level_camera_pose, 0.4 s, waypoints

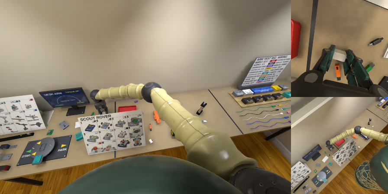R -377 870 605, 0 100 0, -99 0 -16, 35. Base. Camera 1674, 0 74 68, 100 0 0
R406718401500600500401500484035 B500500500

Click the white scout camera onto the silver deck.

R406714401500600500401500484025
